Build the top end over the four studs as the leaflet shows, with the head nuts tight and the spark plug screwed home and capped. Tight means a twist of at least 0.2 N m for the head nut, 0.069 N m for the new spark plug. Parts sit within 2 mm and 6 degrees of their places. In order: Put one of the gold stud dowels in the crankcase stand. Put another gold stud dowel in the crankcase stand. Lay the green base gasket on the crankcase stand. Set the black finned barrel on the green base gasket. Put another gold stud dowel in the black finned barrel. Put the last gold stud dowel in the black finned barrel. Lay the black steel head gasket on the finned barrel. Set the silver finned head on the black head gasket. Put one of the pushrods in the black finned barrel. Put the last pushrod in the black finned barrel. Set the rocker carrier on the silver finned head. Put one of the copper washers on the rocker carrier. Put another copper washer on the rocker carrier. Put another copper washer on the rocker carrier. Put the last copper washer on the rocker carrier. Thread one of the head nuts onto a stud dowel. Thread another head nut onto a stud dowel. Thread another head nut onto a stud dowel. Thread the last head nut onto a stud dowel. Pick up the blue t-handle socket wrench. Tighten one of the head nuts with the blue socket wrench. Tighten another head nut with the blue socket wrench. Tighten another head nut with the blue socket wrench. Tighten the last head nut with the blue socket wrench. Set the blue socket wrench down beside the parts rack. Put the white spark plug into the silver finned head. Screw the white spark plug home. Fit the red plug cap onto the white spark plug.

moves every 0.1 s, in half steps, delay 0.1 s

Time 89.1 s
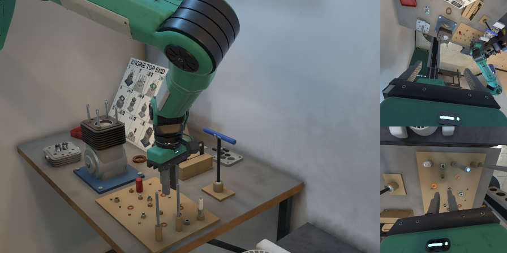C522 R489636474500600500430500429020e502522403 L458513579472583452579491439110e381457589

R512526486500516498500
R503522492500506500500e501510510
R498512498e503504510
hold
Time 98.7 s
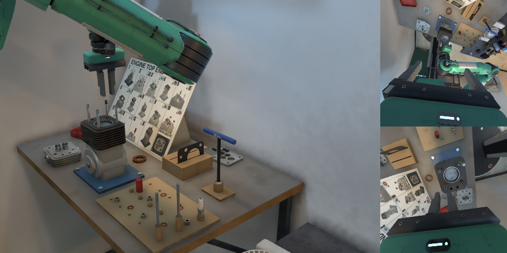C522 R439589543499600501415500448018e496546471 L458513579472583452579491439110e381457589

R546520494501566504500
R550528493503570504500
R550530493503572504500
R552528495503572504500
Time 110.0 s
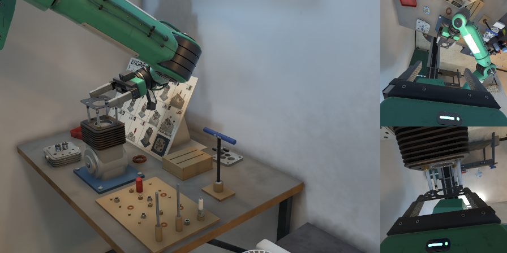C522 R433591534424521438563500422104e491548481 L458513579472583452579491439110e381457589

R498506498
R498508498
R498506498
R498504498
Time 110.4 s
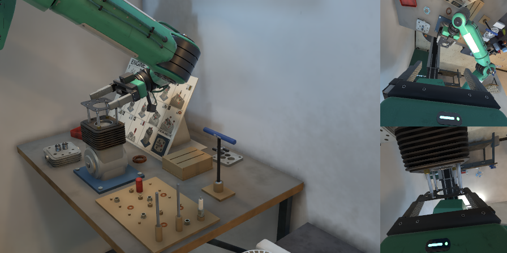C522 R433593534424521438563500422104e490549482 L458513579472583452579491439110e381457589

R498502498
hold
hold
R496508501
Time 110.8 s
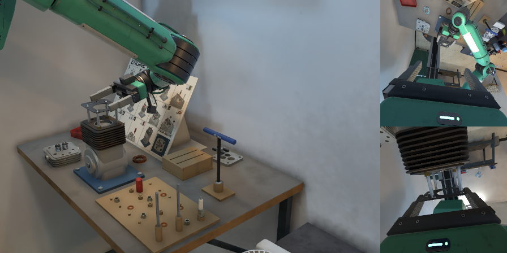C522 R433594534424521438563500422104e490549482 L458513579472583452579491439110e381457589

R496520501
R496532501
R496540499
R496536499e484508516
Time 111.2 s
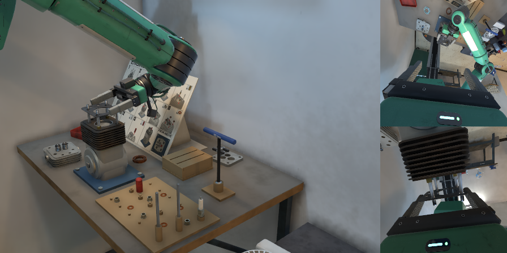C522 R433598535424521438563500422104e488551483 L458513579472583452579491439110e381457589

R496524499
hold
R498502498
R498498498
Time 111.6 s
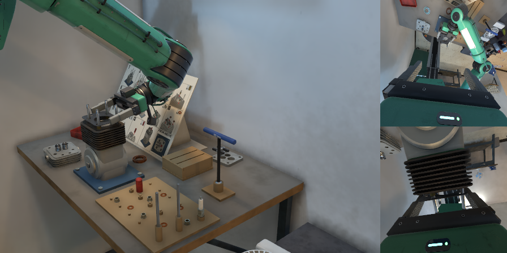C522 R433604534424521438563500422104e486552484 L458513579472583452579491439110e381457589

R498498498
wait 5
R500500498
R500502500
R500504500
R498506498
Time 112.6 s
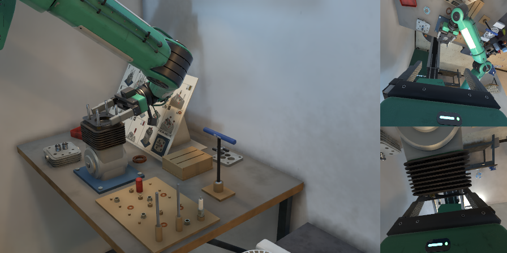C522 R434604534424521438563500422104e486552484 L458513579472583452579491439110e381457589

R498506498
R498498498
hold
hold
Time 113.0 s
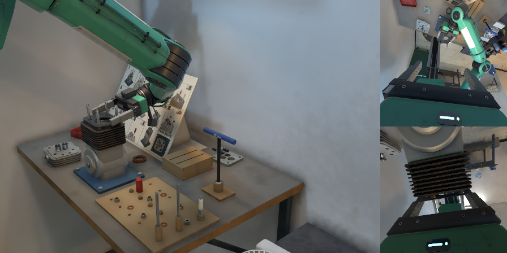C522 R434605534424521438563500422104e485553485 L458513578472583452579491439110e381457589

hold
hold
hold
hold
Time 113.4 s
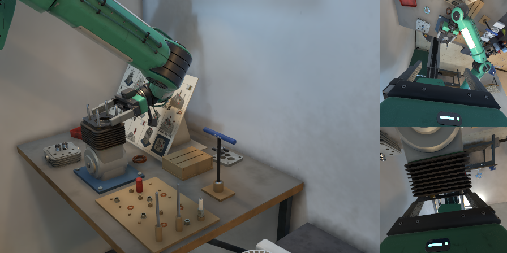C522 R434605534424521438563500422104e485553484 L458513579472583452579491439110e381457589

hold
R498500500e500490514
R496500501502498500500e502486516
Re502488514
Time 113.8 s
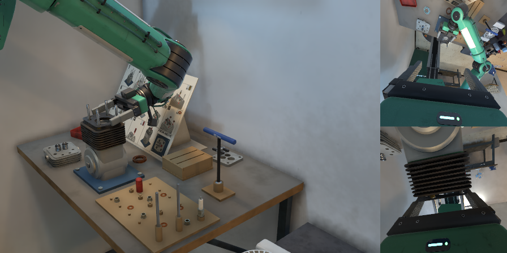C522 R434605534424521438563500422104e486552485 L458513579472583452579491439110e381457589

hold
R498498498
hold
R497500496
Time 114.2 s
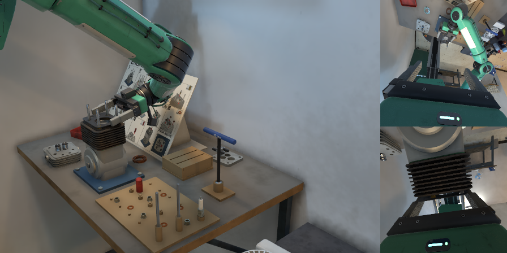C522 R433605535425521438564500423104e486550486 L458513579472583452579491439110e381457589

hold
R500500498
R500498500
R500498500
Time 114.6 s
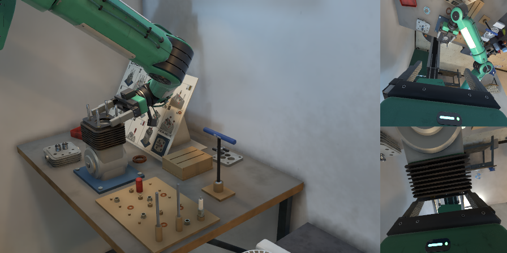C522 R434605534425521438564500423104e486550486 L458513579472583452579491439110e381457589

hold
R498498500
hold
hold
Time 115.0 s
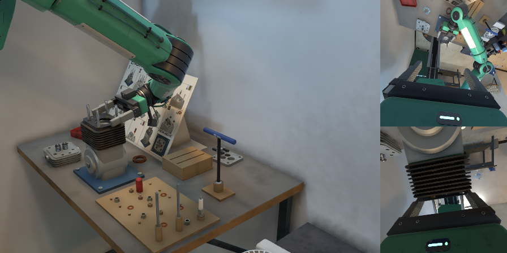C522 R434605534425521438564500423104e486550486 L458513579472583452579491439110e381457589

hold
R498500498
R496502499
R498504498
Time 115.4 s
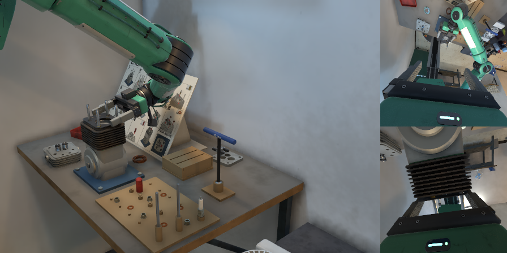C522 R434605534425521438564500423104e486550486 L458513579472583452579491439110e381457589

R498506498
hold
R498498498
hold
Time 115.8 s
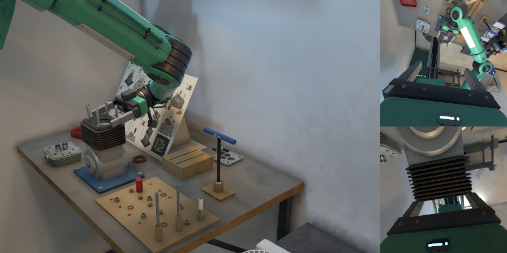C522 R434606534425521438564500423104e486551487 L458513579472583452579491439110e381457589

hold
hold
hold
hold
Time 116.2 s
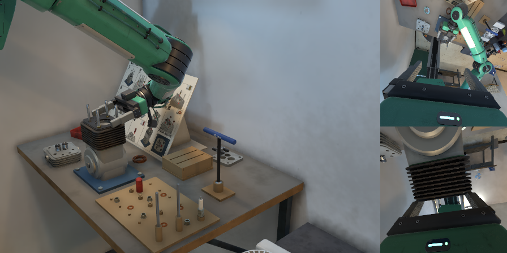C522 R434606534425521438564500423104e486551486 L458513579472583452579491439110e381457589

R498498498500500500507
hold
hold
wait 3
R498486498
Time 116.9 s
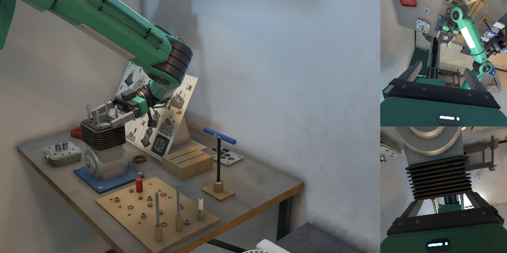C522 R434606534425521438564500423110e486551486 L458513579472583452579491439110e381457589

R498468498
R498440500
R496416501e531468490
R496396499502500500500e537458487
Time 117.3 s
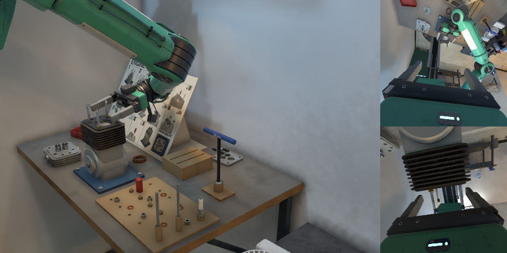C522 R434599534425521438564500423110e489549484 L458513579472583452579491439110e381457589

R494390499506498499500e535456489
R484412504516494498500
R472444514528490498500
R457486524542486498500
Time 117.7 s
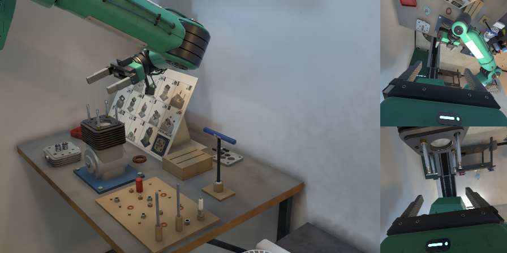C522 R432578534426526438565504424110e496540481 L458513578472583452579491439110e381457589

R448520530554480496500
R440540535562476493500e479502535
R439546539566474493500e479500537
R439548541563468491500e474502542
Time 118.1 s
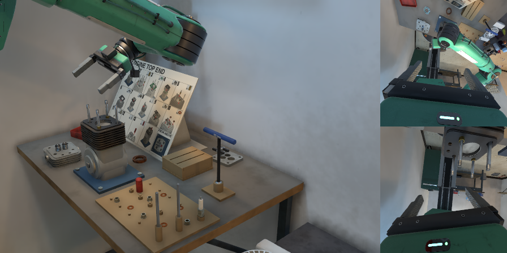C522 R422581541436551443576528441110e494539487 L458513579472583452579491439110e381457589

R439548541561464489500e468504547
R439546541559460486500e467500549
R439544539556458484500e465498549
R441542541552456483500
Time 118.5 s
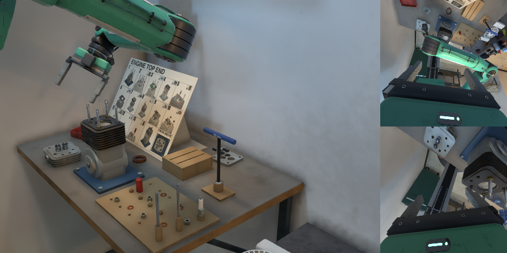C522 R409591550455579458589541480110e487540497 L458513579472583452579491439110e381457589

R445542542550454479500
R445542542545450475500
R447542538541450474500
R452554535537454475500
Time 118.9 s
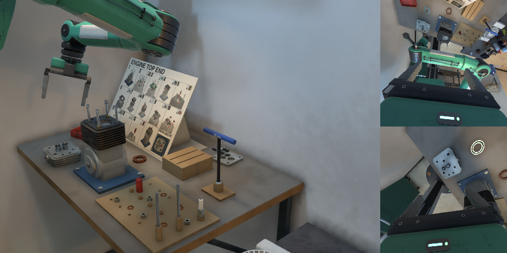C522 R397601559480596479593526527110e477538509 L458513579472583452579491439110e381457589

R460568528531462477500
R474582518522474485500
R487590510513486492500
R497590505
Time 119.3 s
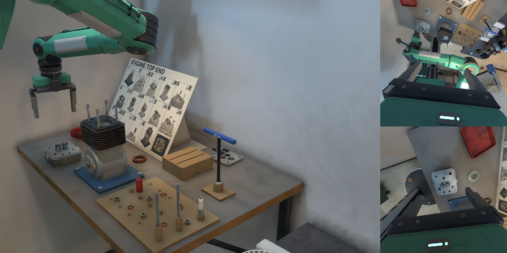C522 R389615566499600498583502556110e465540518 L458513579472583452579491439110e381457589

R500580500
R500560498
R497538496
R498516498
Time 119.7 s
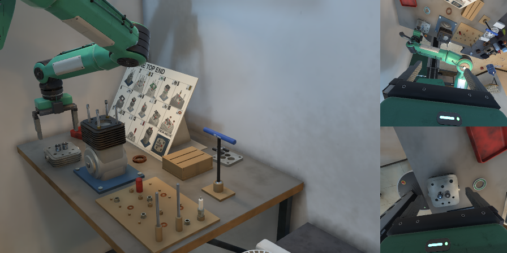C522 R388633566500600500582500558110e460547516 L458513579472583452579491439110e381457589

R500504498
hold
hold
hold
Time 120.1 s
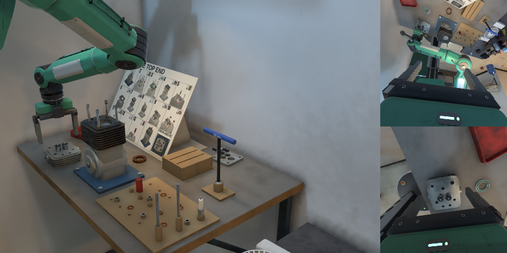C522 R388635566500600500582500557110e459549516 L458513579472583452579491439110e381457589

hold
hold
hold
R502500498
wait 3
R494506501
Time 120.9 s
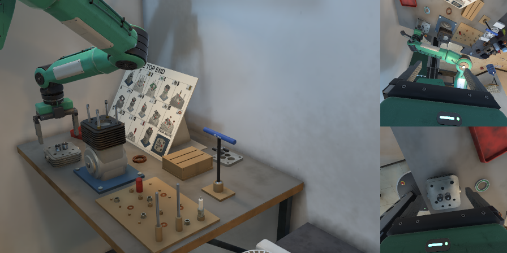C522 R389635566500600500582500557110e459549515 L458513579472583452579491439110e381457589

R492516501
R492526501
R496534499
R498536498
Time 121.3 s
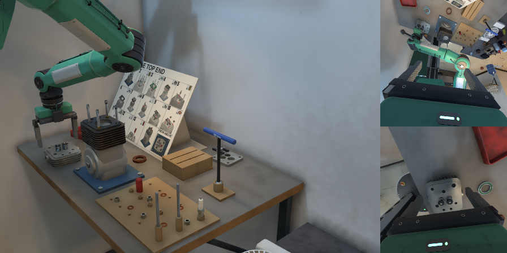C522 R387640567500600500582500557110e457550515 L458513579472583452579491439110e381457589

R497536496
R499530496
R500524498
hold
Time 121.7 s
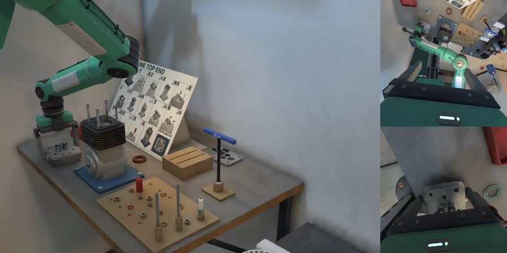C522 R387647566500600500582500557110e454554514 L458513579472583452579491439110e381457589

R500502498
hold
R500500500500500500478
hold
R500498498
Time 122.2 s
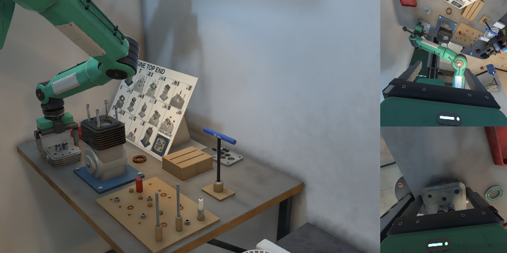C522 R387649567500600500582500557110e453555514 L458513579472583452579491439110e381457589

hold
hold
hold
R500484498
R500466498
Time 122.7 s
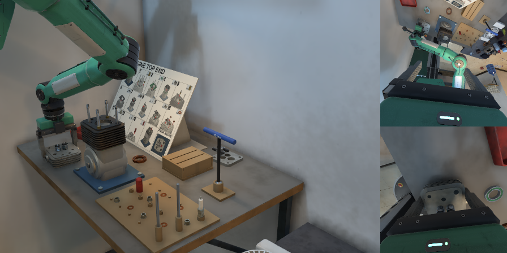C522 R387649567500600500582500557098e453555514 L458513579472583452579491439110e381457589

R498434500
R496400499
R498376498
R499364496
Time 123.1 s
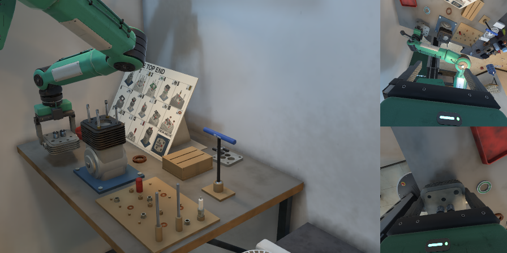C522 R387633567500600501582500557098e458550515 L458513579472583452579491439110e381457589

R497358494
R495356493e530434524
R501366490500510500500e529438518
R510384488500524500500
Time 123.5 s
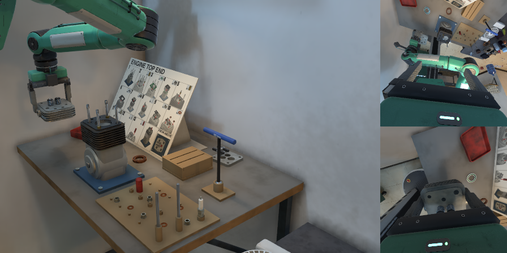C522 R387605565500600501583500556098e466537519 L458513579472583452579491439110e381457589

R524416483498542498500
R535444475498558498500
R540466470500568500500
R540476470500572500500
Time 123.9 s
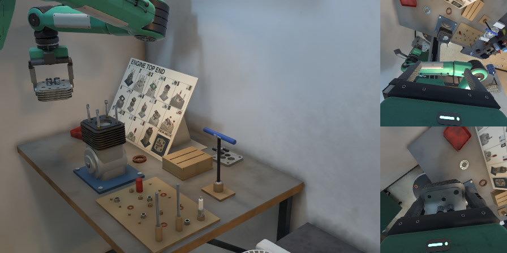C522 R393589562500600501597500524098e473531518 L458513579472583452579491439110e381457589

R540482468498572498500
R540484468498572498500
R540484468498572500500
R540484468498572500500
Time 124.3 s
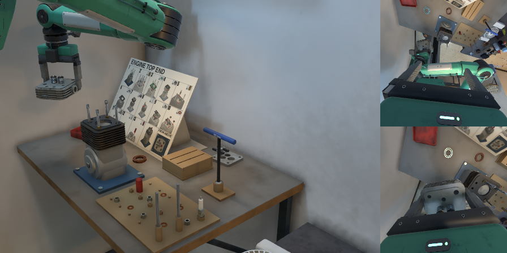C522 R402587555500600501595500469098e481535509 L458513579472583452579491439110e381457589

R540480468500572500500
R540480468498572500500
R540482468498572500500
R540484468498572500500
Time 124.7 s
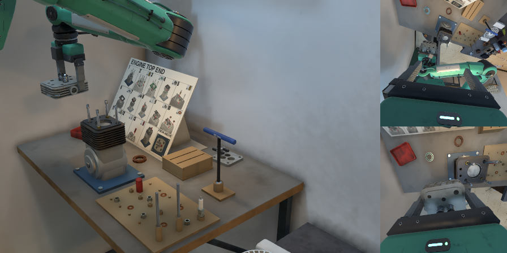C522 R411584549500600500565500424098e487538498 L458513579472583452579491439110e381457589

R540482468500572500500
R540482468500572500500e528502452
R540482468498572500500e534486457
R540482468498572502500e532490453
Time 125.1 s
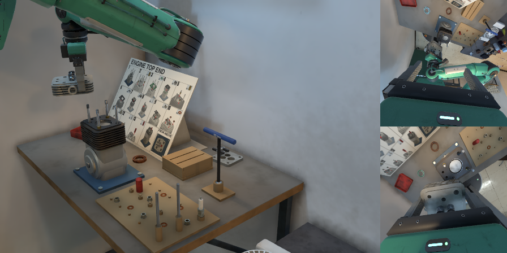C522 R421582542501600501515500401098e492541488 L458513579472583452579491439110e381457589

R540480468500572502500e525502446
R540482466500572500500e527490450
R536482469500572500500e534474455
R534482471500570502500e526482454
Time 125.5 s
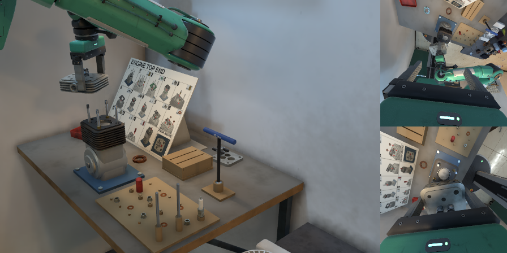C522 R430579535501600500461500408098e498540477 L458513579472583452579491439110e381457589

R531488473500564502500e517498451
R527502476500552500500e511508452
R516522486500534500500e503512465
R505536491500518502500e498516472
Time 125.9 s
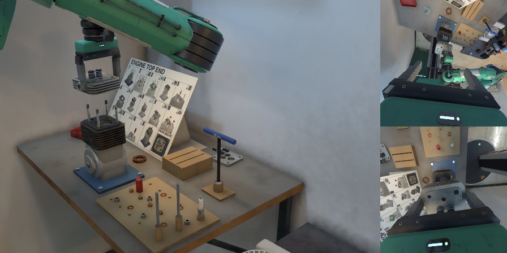C522 R438580530501600500426500433098e502539467 L458513579472583452579491439110e381457589

R499536496e497514480
R498526498e498508486
R496510499502500500500e499504494
Re500500498
